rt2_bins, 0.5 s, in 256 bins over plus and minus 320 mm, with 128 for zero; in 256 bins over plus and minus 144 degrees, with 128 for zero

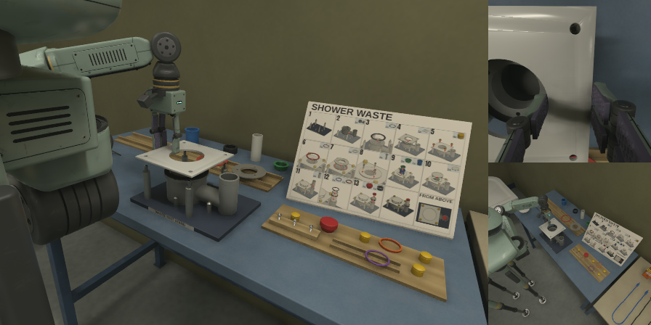R 569 144 995, 0 1 -100, -2 100 1, 45. Base. Camera 40 -398 1252, 81 46 -37, 52 -85 7

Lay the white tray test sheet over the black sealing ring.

0 127 127 124 128 128 127 180 128 128 128
